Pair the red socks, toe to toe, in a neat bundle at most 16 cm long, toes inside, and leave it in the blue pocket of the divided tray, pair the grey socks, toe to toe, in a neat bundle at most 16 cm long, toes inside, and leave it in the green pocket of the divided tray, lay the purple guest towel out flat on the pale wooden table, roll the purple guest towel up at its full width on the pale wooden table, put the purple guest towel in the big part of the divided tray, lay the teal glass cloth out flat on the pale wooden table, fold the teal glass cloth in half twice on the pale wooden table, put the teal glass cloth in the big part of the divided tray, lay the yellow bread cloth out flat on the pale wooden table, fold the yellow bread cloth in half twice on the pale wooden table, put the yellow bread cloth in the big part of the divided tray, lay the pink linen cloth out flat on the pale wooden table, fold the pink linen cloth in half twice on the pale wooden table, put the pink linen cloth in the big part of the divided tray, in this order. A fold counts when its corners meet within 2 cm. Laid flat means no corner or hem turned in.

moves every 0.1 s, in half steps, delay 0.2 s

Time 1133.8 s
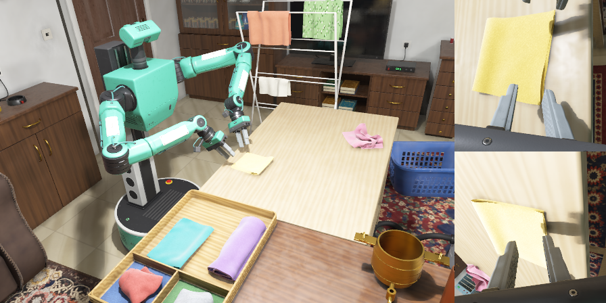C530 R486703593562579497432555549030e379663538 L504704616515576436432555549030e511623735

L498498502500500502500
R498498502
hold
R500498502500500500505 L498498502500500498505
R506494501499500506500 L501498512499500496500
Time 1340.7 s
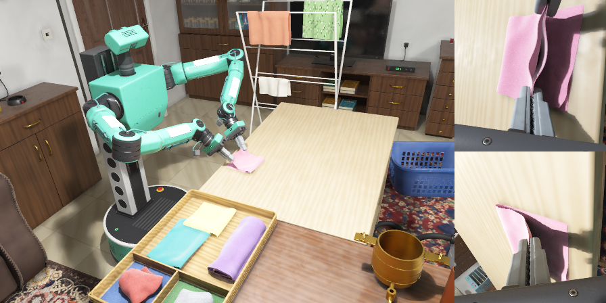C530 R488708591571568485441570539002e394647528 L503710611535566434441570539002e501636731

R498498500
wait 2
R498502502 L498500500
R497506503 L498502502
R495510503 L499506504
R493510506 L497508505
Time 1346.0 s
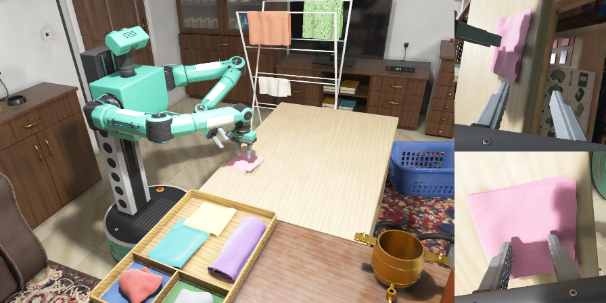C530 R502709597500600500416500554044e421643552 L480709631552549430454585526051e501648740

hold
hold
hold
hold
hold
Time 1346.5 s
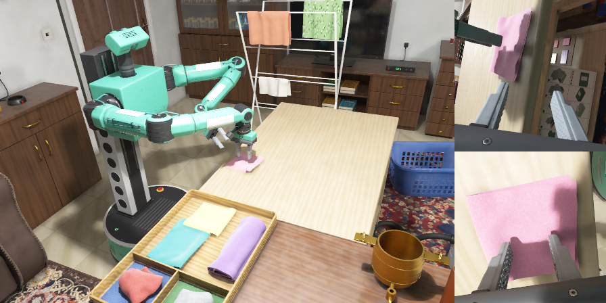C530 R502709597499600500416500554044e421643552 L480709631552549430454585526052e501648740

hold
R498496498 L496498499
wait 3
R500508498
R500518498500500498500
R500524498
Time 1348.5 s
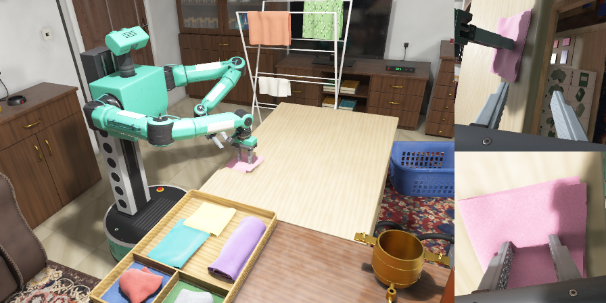C530 R502716597500600500416500554044e421647552 L480709631552549430454585526052e501648739

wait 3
R496502499
hold
hold
R498502500
hold
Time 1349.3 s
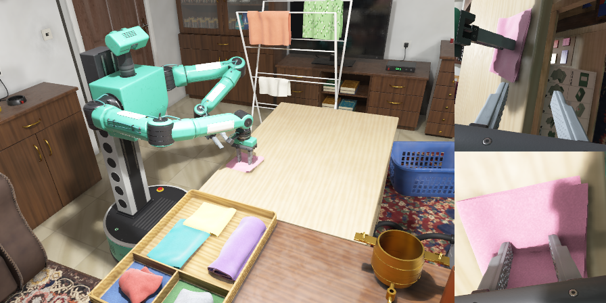C530 R502716597500600500416500554044e421647552 L480709631552549430454585526052e501648739

R496502501
R492502502
R487502505
R485502507500498498500
R483502508
R485502505500498500500
R485502505500496500500
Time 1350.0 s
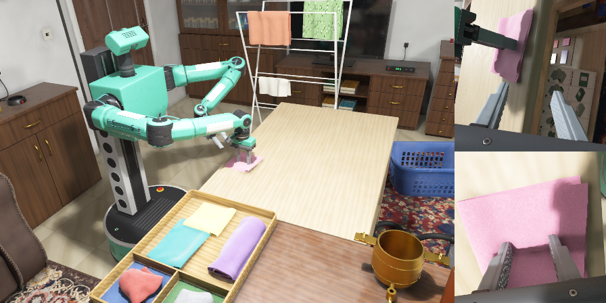C530 R500716598501600500415501553044e420647551 L480709631552549430454585526052e501648739

R485502507
R483502508500498500500
R483502508500498500500
R485502505
R485502505500496500500
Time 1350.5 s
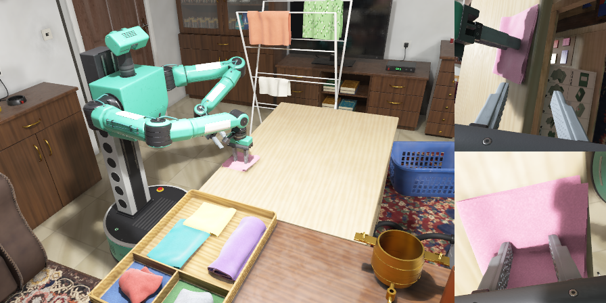C530 R497716600501600500414501552044e419646550 L480709631552549430454585526052e501648739

R485502505
R485502507
R485502507498498500500
R483502508
R483504508500496500500
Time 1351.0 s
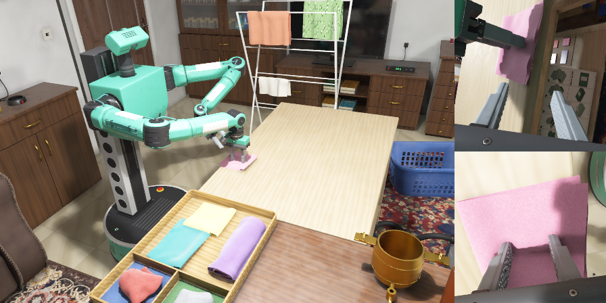C530 R494716601501600500413501550044e418646549 L480709631552549430454585526052e501648739

R485504507
R485502505500498500500
hold
hold
hold
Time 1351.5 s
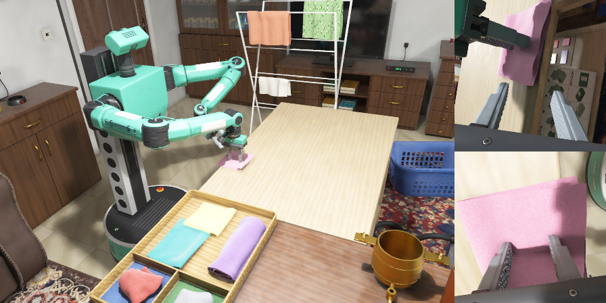C530 R491716603501600500412501548044e417646548 L480709631552549430454585526052e501648739

hold
R496492501500500498500 L498498498
R496478501500500498505 L497500497
R496464499501500496500 L497504497
R493458497500500492500 L497506497
R485464495499500484500 L497504497
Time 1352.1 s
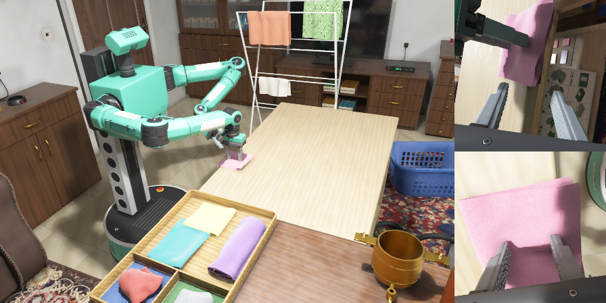C530 R490713603502600500412502548049e416644547 L480710631552549430454585526052e501648739

R474470495498498474500 L497502497500500500504
R459476492499498467500 L497502497
R447476491499496465505 L499502496
R441482492499496465500 L499502496
R441486494499496465503
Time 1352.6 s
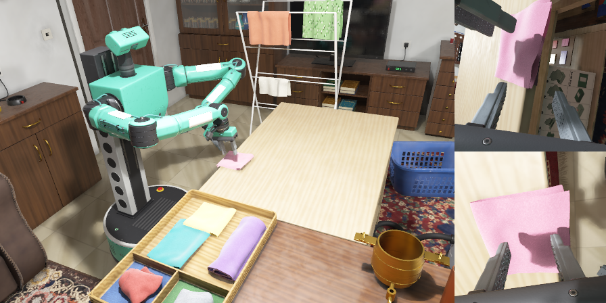C530 R482705601525597499414523546053e405639536 L480711630552549430454585526056e502649738

R450494494497496466500 L500502498
R458502497493496467500 L499504496
R467514497491496467500 L499508494
R470522494491496467504 L499508494
R479528496491496467500e476538483 L500510492
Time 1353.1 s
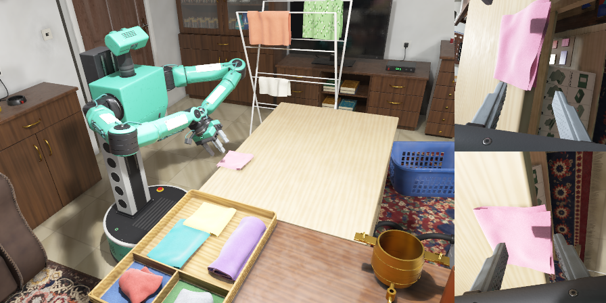C530 R471705600553584496424550541056e391642526 L480712629552549430454585526056e502650737

R487530499489496468500 L500510490500500500505
R497532503490496471500 L503512487
R500536502489498478500 L505514487500500500497
R504534501490500484500 L505514487
R507528505493500487505 L506510489
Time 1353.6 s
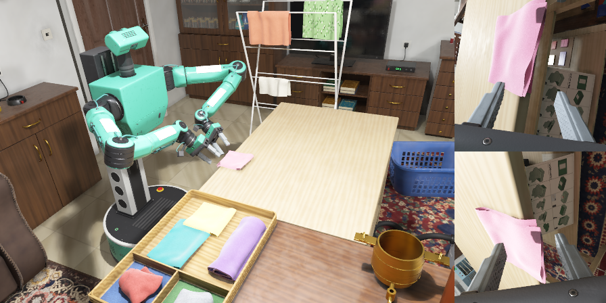C530 R468713600573567491439571533060e388653524 L481716626552550430454585526058e502653734

R503516503
hold
hold
hold
hold
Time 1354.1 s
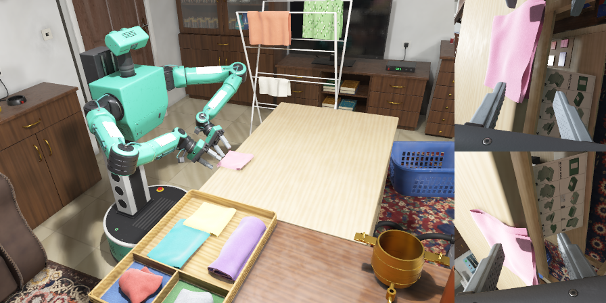C530 R469717600577563489443576531065e389658525 L482717624552550430454585526058e502654732

R500498500500500500503
hold
R498498500500500500494
hold
hold
hold
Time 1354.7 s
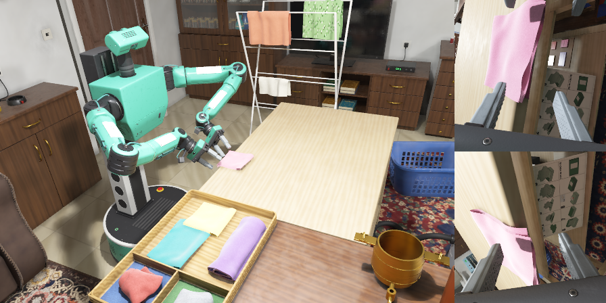C530 R469717600577563489443576531062e389658525 L482717624552550430454585526058e502654732

R498498502
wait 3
R508500498 L505500495
R515502493 L512502491
R522504487 L517502486
R523502485e502492502 L521502485e498492492
R524500489 L523500483
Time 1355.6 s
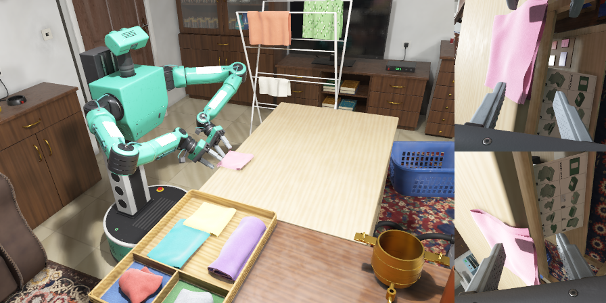C530 R471718599577563489442576531062e389658525 L484718623552550430454585526058e502654732

R523498491 L521498485
R517498492 L518498488
R512490491500500498496 L514490491500500500497
R505486497 L505486497
R498482500500500500494 L498482500500500500495
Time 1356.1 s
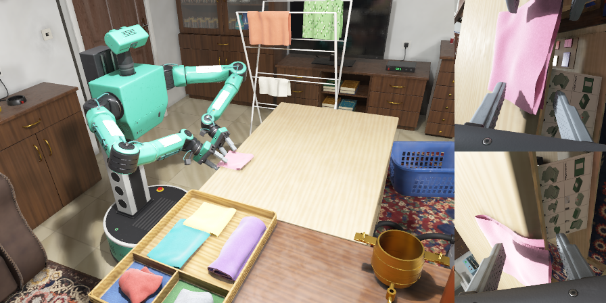C530 R477718596577563489442576531062e390657526 L490718619552550430454585526058e502652731

R495480503 L495480503
R495480503500500500493 L495480503500500498494
R498480502 L498480500
R500482500500500500495 L500482500500500500496
R502486500 L502486498
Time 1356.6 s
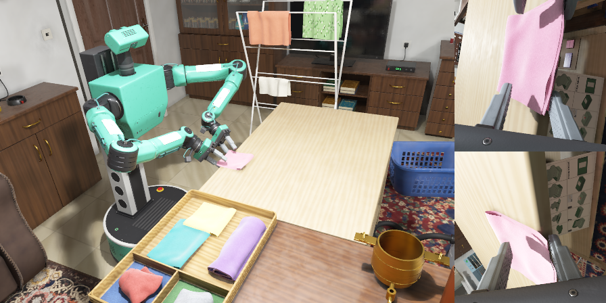C530 R477714596577563489443576531045e389654525 L490713619552549430454585526044e502649731

R502490500 L502490498e501492496
R500494500 Le499492494
Re502496502
R498500500
L500494500
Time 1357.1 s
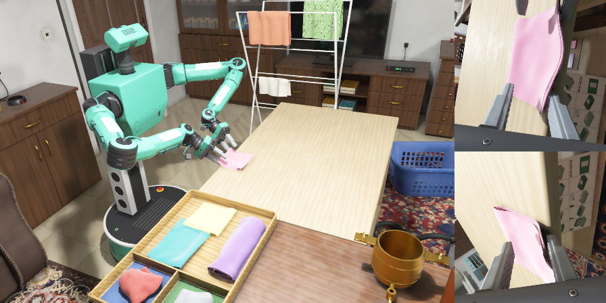C530 R477712596577563489443576531040e389653525 L490711618552549430454585526040e502647731

hold
hold
hold
R498500500500500500492 L496500501500500500492
R498502498500500500484 L495504503500500500484
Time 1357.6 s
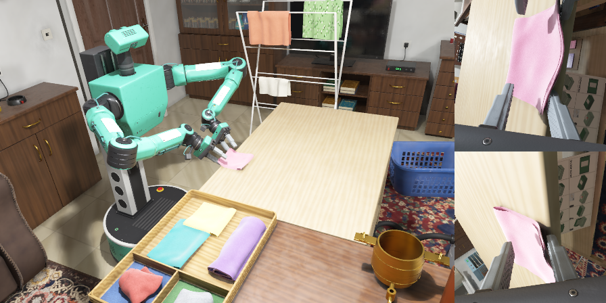C530 R478711596577563489443576531040e390652525 L490711618552550430454585526040e502647731

R496502499 L494506501
R496502499500500500492 L496504501500500500492
R494504501 L494504501
R493506504500500498493 L494506501500500500493
R491506506 L492508502
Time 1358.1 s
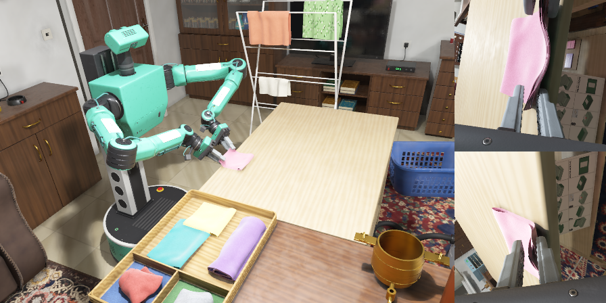C530 R477712596577563489442576531016e389653525 L489713619552550430454585526016e502648731

R493506504500500500495 L495506503500500498495
R495506503 L495504503
R495504503 L497504503
L497502503
hold
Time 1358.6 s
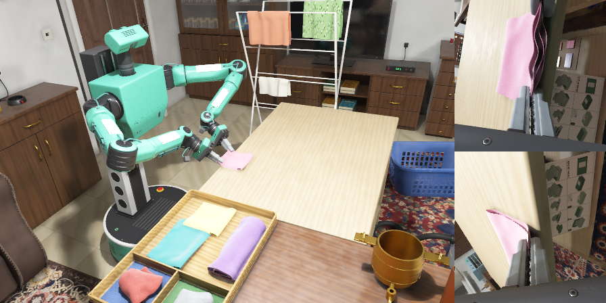C530 R476714596577563489443576531003e389654525 L488714619552549430454585526003e502650730

hold
hold
R500494500 L500494500501500504500
R502488500500500502500 L502488498503500505500
R504478499501500506500 L503478497504498509500
R505470497504500507500 L506470499506498511500
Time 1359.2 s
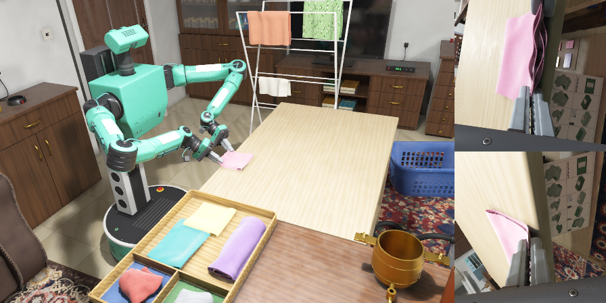C530 R476713596577563489443576531003e389654525 L489714619551550430453584526003e502649731

R507464496504500507500 L509462496506500511500
R509460496503500505500 L509460494506500511500e496448501
R509460494504500507500 L510460492507500513500e496444501
R510456492504500511500 L510458492510500516500e492440500
R512452487507500513500e496452501 L512454491510500518500e490438500
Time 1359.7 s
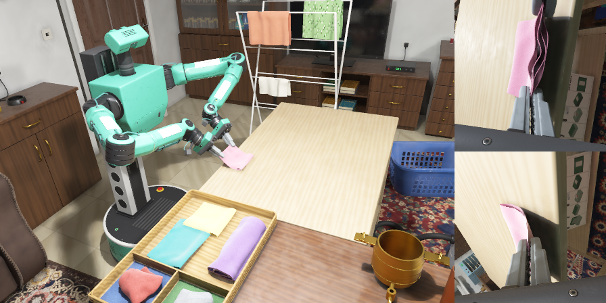C530 R478705595573568491438571534003e389646525 L491705618546559434444577530003e502637732

R514452487507500515500 L514452489510500518500e487436497
R516446486507500515500 L517446484510500518500
R516450486507500515500 L516448480510500518500
R517450482509500514500 L518448478510500518500
R520454477507500513500 L518454478510500518500
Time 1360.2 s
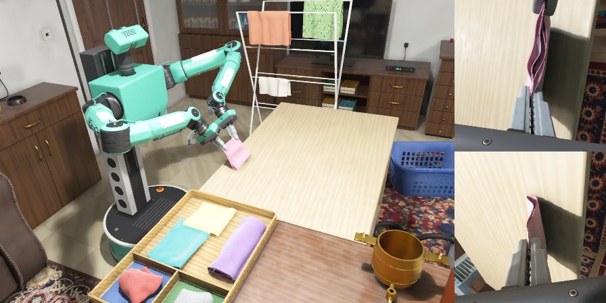C530 R482692591564577496430560538003e387634525 L495693614535572440433564537003e498621731

R520454469506500511500 L520454471510500516500
R521456463506500511500 L523456464507500515500
R521456455506500509500e492480500 L523458454507500513500
R520458451504500509500 L522462448506500511500
R517464445504500509500 L517464445506500511500
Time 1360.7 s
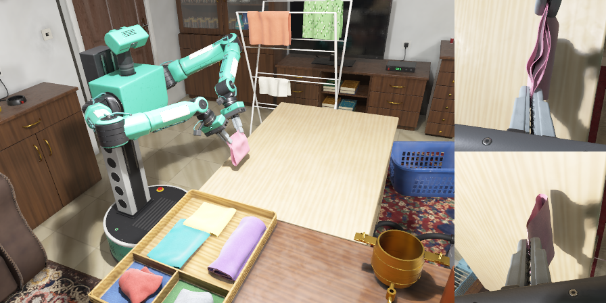C530 R488681583555583501424550541003e385629525 L501682605524580446424551541003e496612724

R517468443506500509500 L513468446506500511500
R515472446506500509500 L511470448504500511500
R514476452504500507500 L512474452504500509500e495506446
R515480454502500508500 L515478456504500507500e495506448
R515480454502502508500 L515480456504500507500
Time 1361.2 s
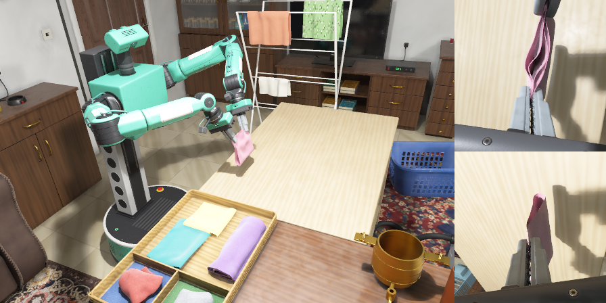C530 R492673569548587505420542543003e383627525 L505674591516585450420541544003e495612711

R514482452503502505500 L513484456504500507500
R511488455503500505500 L510492459503500505500
R508490461503500505500 L507492464501498504500
R503494475 L503496475501498504500
R502496489500500502500 L502496489
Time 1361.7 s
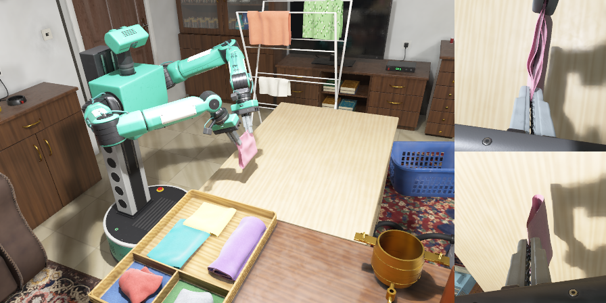C530 R496670557543590508418535545003e384628525 L509671580511588453418535545003e493615698

hold
hold
hold
hold
hold
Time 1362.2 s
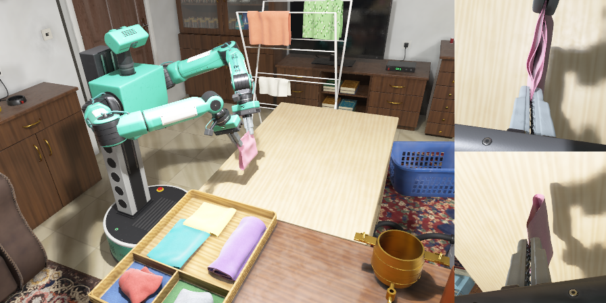C530 R496670555542590508418535545003e384628525 L509671578510588453417534545003e493615696

hold
L499498504
hold
hold
hold
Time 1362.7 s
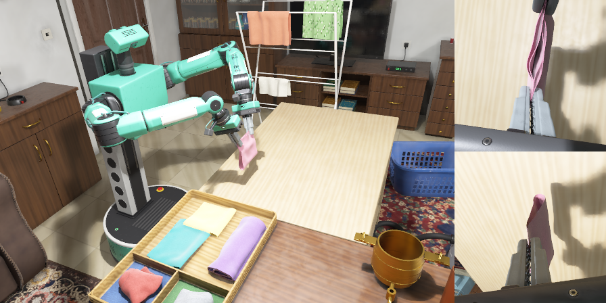C530 R496670555542590508418535545003e384628525 L509671578510588453417534545003e493615696

hold
B500497500
B500489500
B500478501
B500466501
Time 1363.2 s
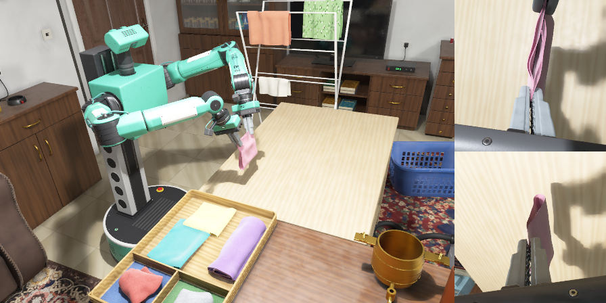C530 R496670554542590507418535545003e383628523 L509670577510588453417534545003e492615695

L495498495 B500455501
L497498497502500500500 B500445501
L498498498 B500439501
B500434501
B500432502
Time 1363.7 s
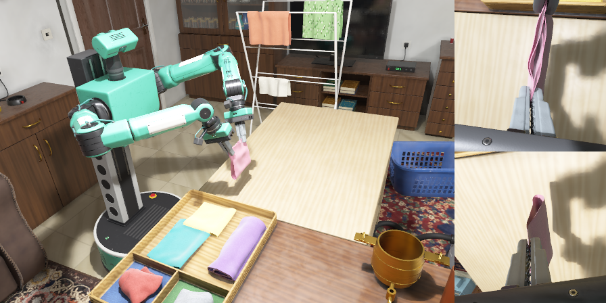C530 R484670533542590508417535545003e372628503 L497670556510588454417533545003e481616674

B501432502
B501434501
B500436499
B500443502
B500452500
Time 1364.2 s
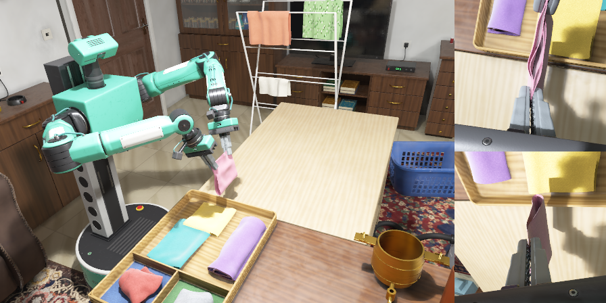C530 R471668508541591507417535543003e357628473 L484670532510587452416533543003e464616644

B500464500
B500478501
B500491502
hold
hold
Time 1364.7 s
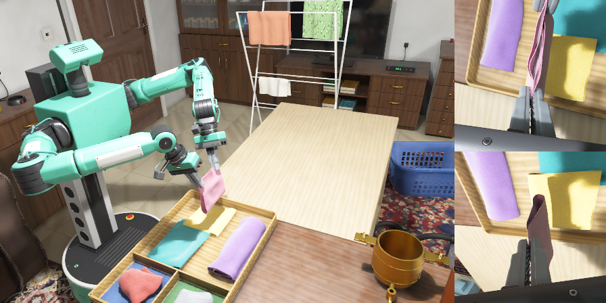C530 R461669490542590508417535544003e347629457 L474670514511588454417534544003e455615628

hold
hold
hold
hold
L498500500
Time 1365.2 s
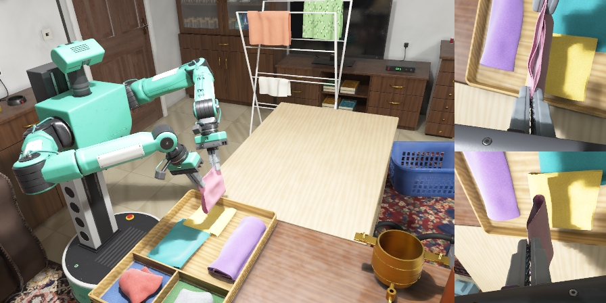C530 R461669490542590508417535544003e347629457 L474670513511588454417534544003e455615627

R496500499 L496500499
hold
hold
hold
hold
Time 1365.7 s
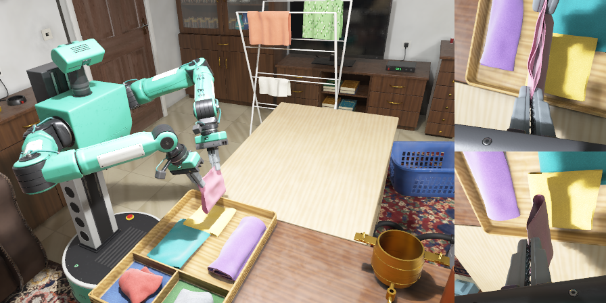C530 R461669490542590508417535544003e347629457 L474670514511588454417534544003e455615627

hold
hold
hold
hold
hold
